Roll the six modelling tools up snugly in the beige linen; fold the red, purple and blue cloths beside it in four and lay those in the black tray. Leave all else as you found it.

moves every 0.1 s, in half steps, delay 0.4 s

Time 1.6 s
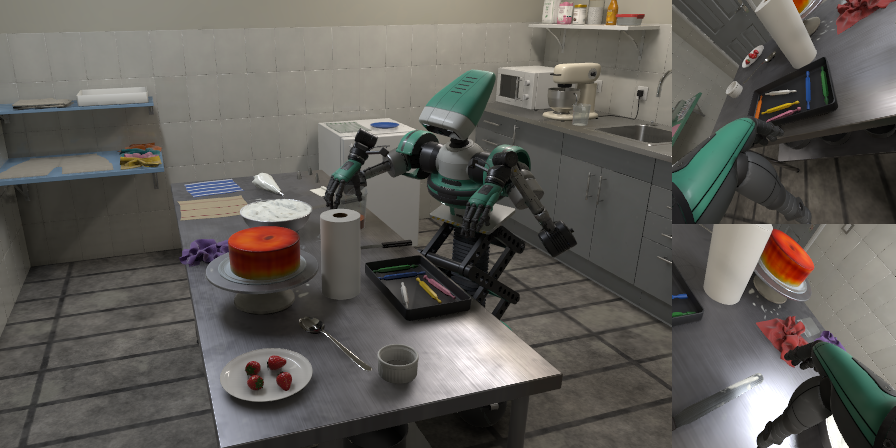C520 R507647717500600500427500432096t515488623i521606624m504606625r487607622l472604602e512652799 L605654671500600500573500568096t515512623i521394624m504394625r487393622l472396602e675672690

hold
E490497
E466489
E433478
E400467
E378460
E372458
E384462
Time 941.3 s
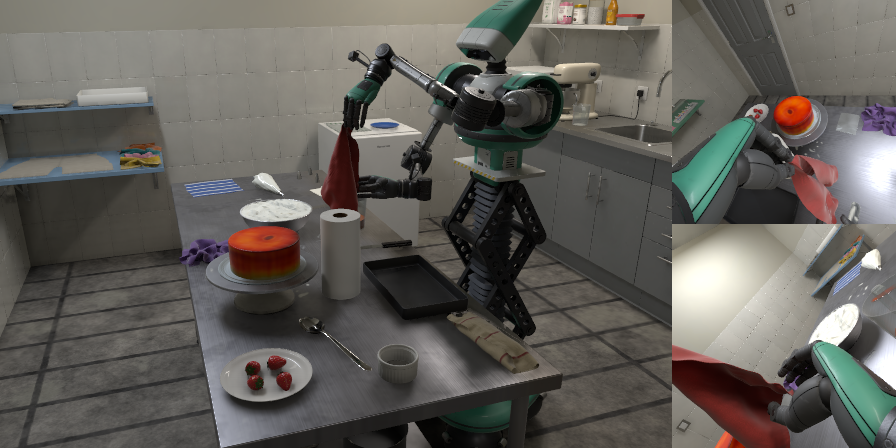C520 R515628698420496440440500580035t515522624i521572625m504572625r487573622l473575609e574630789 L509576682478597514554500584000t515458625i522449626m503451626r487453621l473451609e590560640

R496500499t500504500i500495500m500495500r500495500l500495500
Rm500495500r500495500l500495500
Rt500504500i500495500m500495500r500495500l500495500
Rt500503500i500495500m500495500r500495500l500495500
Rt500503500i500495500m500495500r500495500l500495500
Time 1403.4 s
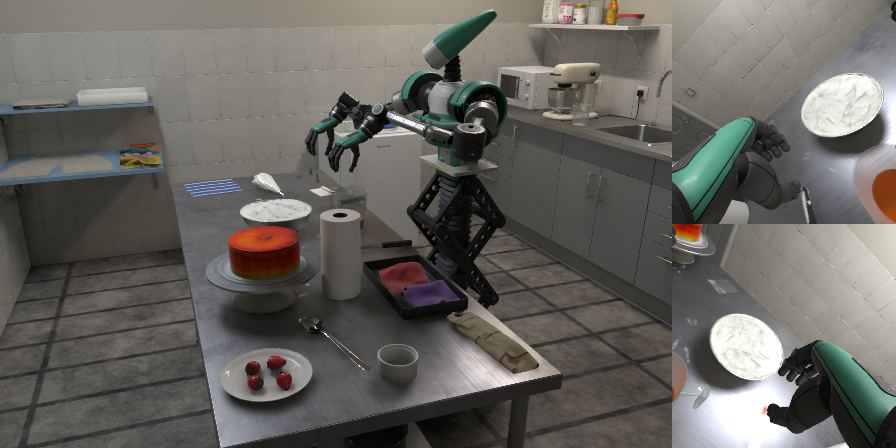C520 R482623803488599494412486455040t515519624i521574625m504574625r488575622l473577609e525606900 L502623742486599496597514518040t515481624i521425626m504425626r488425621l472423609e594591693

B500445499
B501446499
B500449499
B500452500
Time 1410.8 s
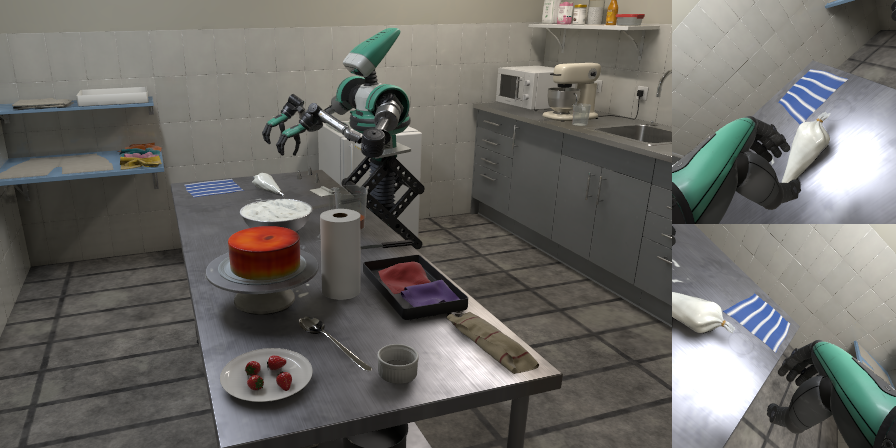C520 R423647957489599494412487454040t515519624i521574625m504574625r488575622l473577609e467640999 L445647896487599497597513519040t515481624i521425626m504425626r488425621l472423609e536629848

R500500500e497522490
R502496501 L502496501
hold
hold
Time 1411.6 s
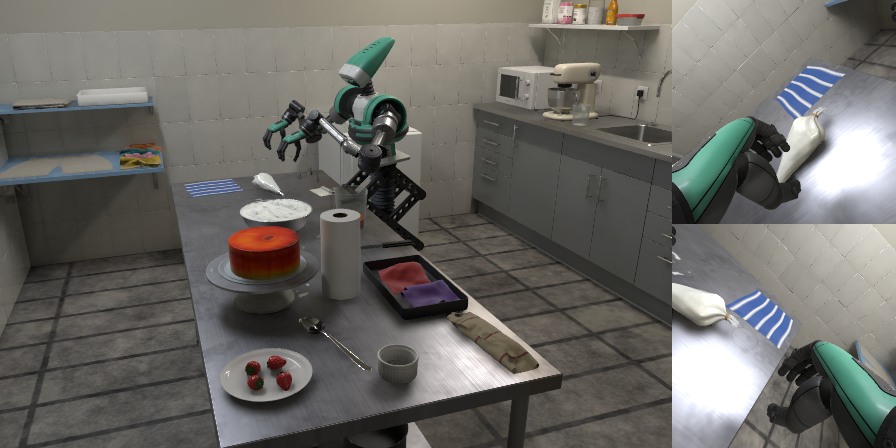C520 R424652957488599494412486454040t515519624i521574625m504574625r488575622l473577609e465652999 L445653896486599496597514519040t515481624i521425626m504425626r488425621l472423609e533642849

R460506481501494496500t500502500m500499500l500499500 L459504496501506498500t500496500i500503500m500502500r500501500
R447510475503492497500t500508498i500495499m500497499 L444508495501506496500t501490498i500505499m500503499
R442512471503488499500t500501500i500499500m500500501 L437512492499508496500t500499500i500501500m500501500
R439510470501488498500t500505499i500497499m500499500 L432510493499508497500t500503500
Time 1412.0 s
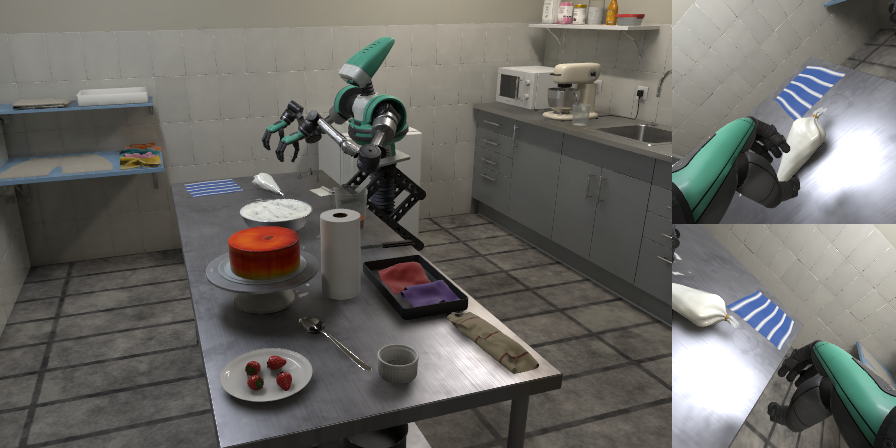C520 R421653956488599494413487452034t515523624i521572625m504573625r488571622l473573609e465652999 L442653896487599497597513518033t515476624i521429625m504427625r488429621l472427609e531643850

R438508472501488498500t500496501i500502500m500499500 L435510492501508498500
R438508472501488498500m500498500 L435508492501508498500
R438508472501488498500i500502501 L436508490501508496500
R438506472501488498500 L433508491501508496500t500501501
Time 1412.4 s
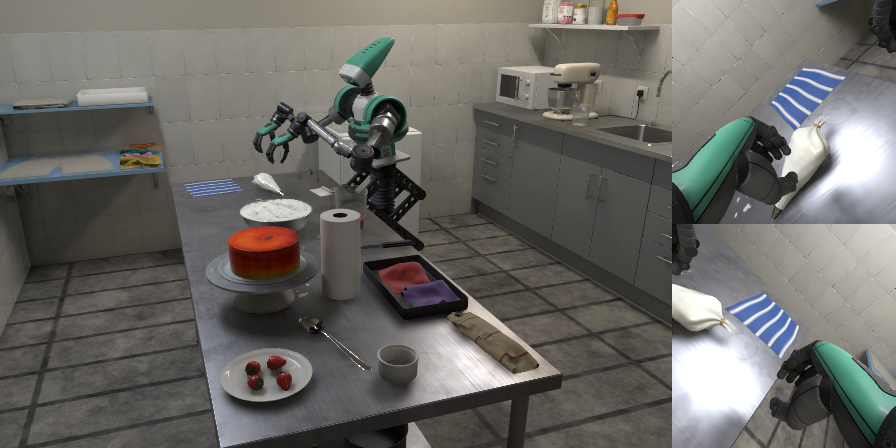C520 R409655950491599495417490446029t515526624i521569625m504572625r488571622l473573609e461650999 L429655894490599497599510513028t515473624i521431625m504429625r488429621l472427609e523643854

R438508472503490499500 L432510493501508498500
R437510469503490499500 L432510493501508498500
R437512469501488498500 L433510491501506498500
R440512472501488498500 L438510491501506498500
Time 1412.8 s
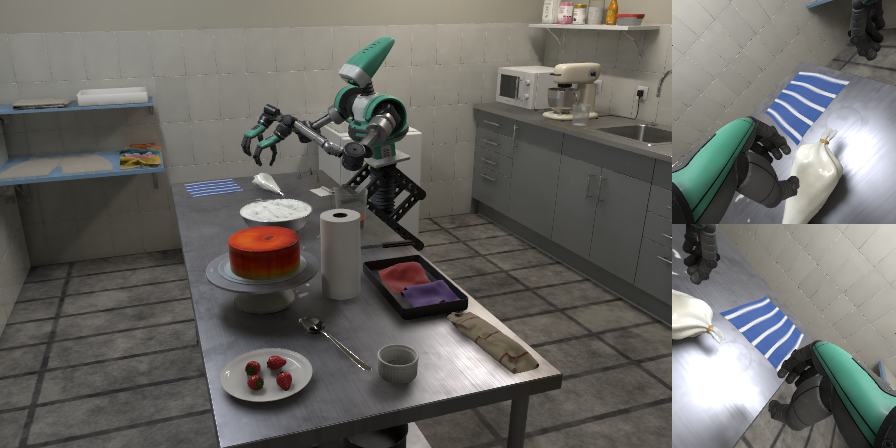C520 R396657944494600496422493438032t515524624i521571625m504570625r488571622l473573609e456647999 L416657893494600499600507507032t515477624i521430625m504429625r488429621l472427609e514641859

R444514474501490498500 L444514491500506500500
R450518474500494500500 L450518493500504500500
R457524476500496500500 L454524492500504500500
R464532483 L462532495
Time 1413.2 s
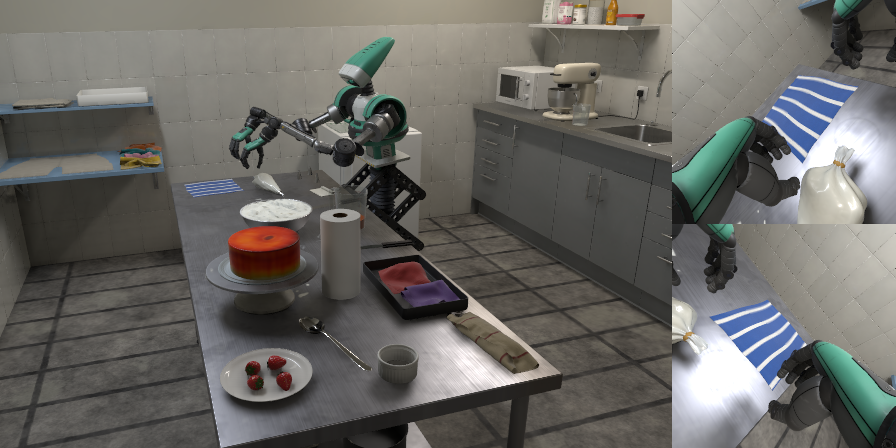C520 R381660937497600497428496431032t515524624i521570626m504570625r488571622l473573609e452642999 L401660891497600500600503501032t515477625i521430625m504429625r488429621l472427609e505638866

R469538487 L468540495
R472540488501500503500 L472542496
R475540487 L473540497
R479538488 L477538498
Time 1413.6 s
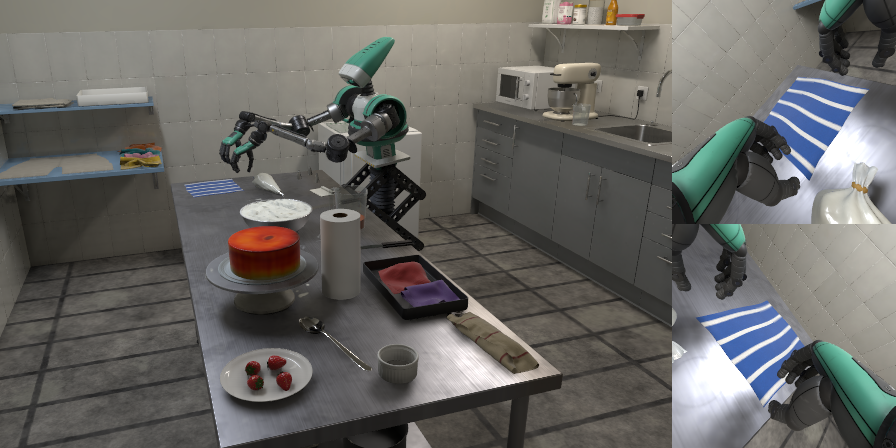C520 R374664933499600498430497429032t515524624i521570626m504570625r488571622l473573609e451637999 L392665889497600500600503498032t515477625i521430625m504429625r488429621l472427609e499636872

R482536490 L480536497
R487534493 L485530499
R492528497 L491526501
R497524497 L496524501
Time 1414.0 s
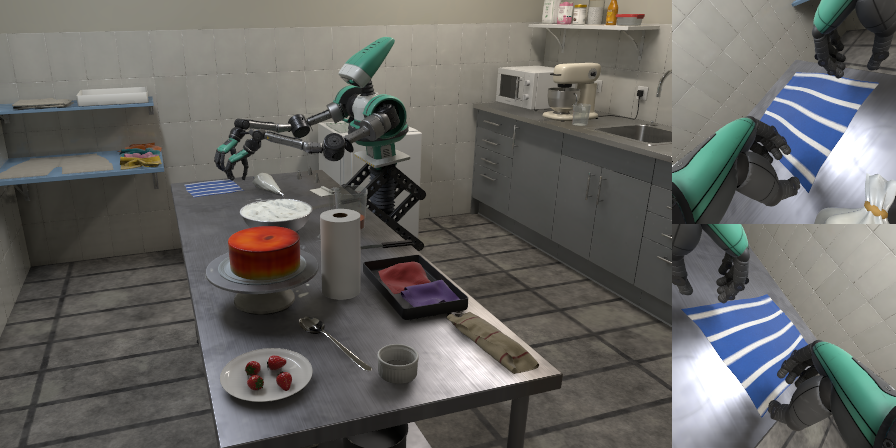C520 R368673931498600498430497429032t515524624i521570626m504570625r488571622l473573609e451635999 L387673889497600500600503498032t515477625i521430625m504429625r488429621l472427609e495636878

R498522499 L499522502
R498520499 L499518502
R500518500 L500516500
R500512500 L500512500
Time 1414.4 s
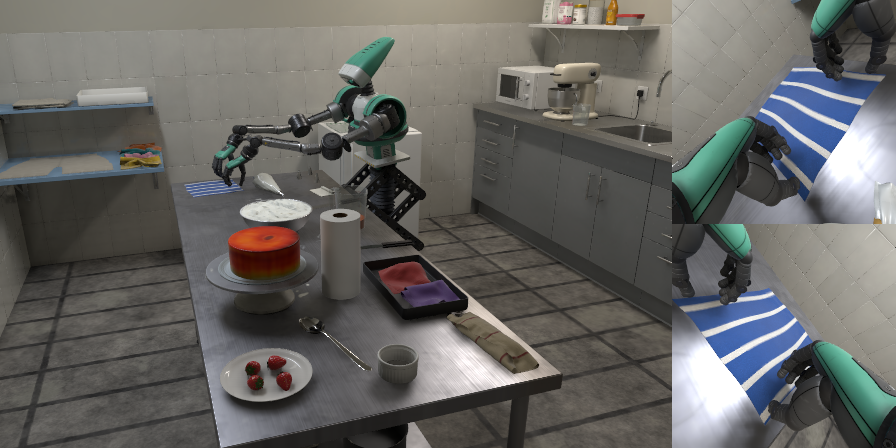C520 R366679930498600498430497429032t515524624i521570626m504570625r488571622l473573609e452634997 L384679889497600500600503499032t515477625i521430625m504429625r488429621l472427609e494636881

R500508500 L503508499
hold
hold
L500502500
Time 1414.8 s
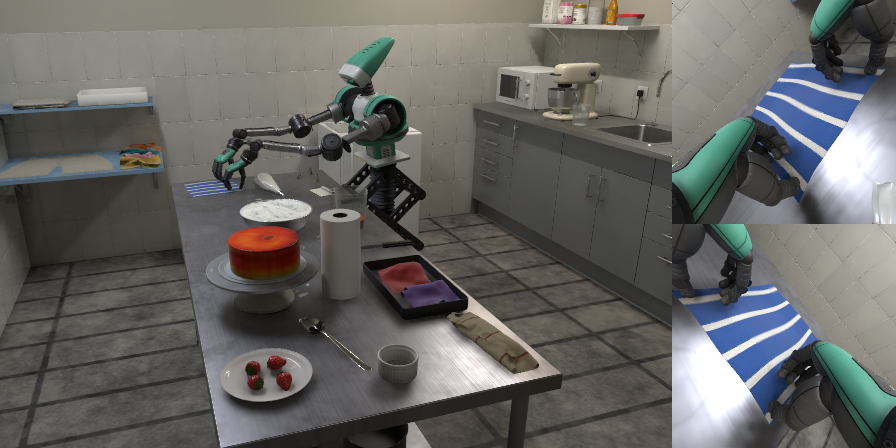C520 R366683929498600498430497429032t515523624i521570626m504570625r488571622l473573609e452635996 L384683889497600500600503499032t515477625i521430625m504429625r488429621l472427609e494637882

Lt500500499
hold
L500504500
R499506502 L500504500
L500506500
R500508500 Lt500500501
R500508500 L498506499
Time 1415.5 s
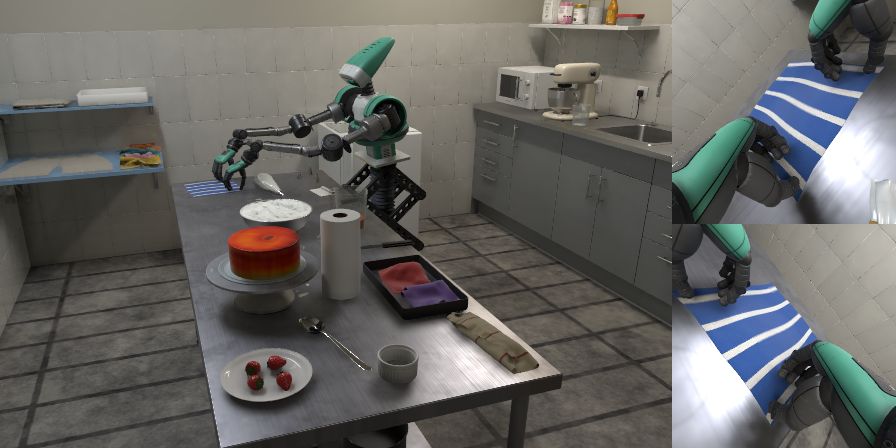C520 R366683929497600498430497429032t515523624i521570626m504570625r488571622l473573609e452634995 L384683889497600500600503499032t515477624i521430625m504429625r488429621l472427609e494638882

L498508499t500501501
hold
hold
Rt501504500i500494500m500495500r500494500l500495500 Lt500495500i500505500m500505500r500504500l500505500
L498508499
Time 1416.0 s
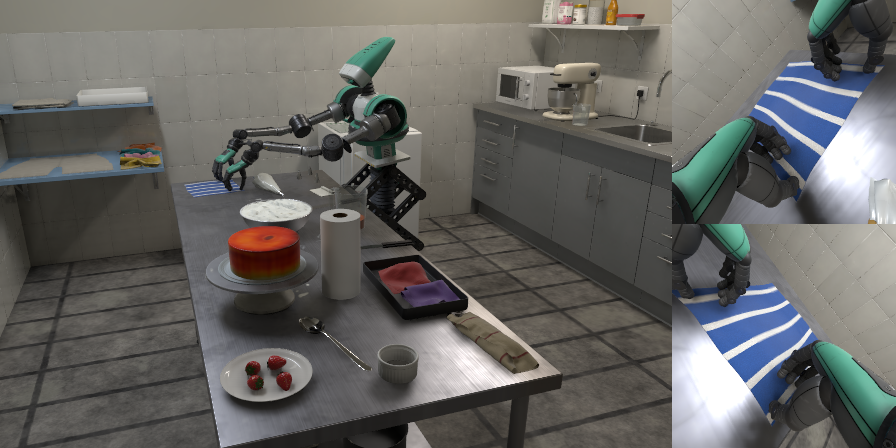C520 R366683929497600498430497429032t515524624i521570626m504570625r488571622l473573609e452634995 L384683889497600500600503499032t515476624i521430625m504429625r488429621l472427609e494638882

R501508498i500494500m500495500r500494500l500495500 L497508501i500505500m500505500r500504500l500505500
Rt500503501i500494500m500495500r500494500l500495500 Lt501496500i500505500m500505500r500504500l500505500
R499508497t500503501i500494500m500495500r500494500l500495500 L497508501t501496500i500505500m500505500r500504500l500505500
R499508497t500504500i500494500m500495500r500494500l500495500 L497508503t501496500i500505500m500505500r500504500l500505500
Rt500506500i500494500m500495500r500494500l500495500 Lt501496500i500505500m500505500r500504500l500505500
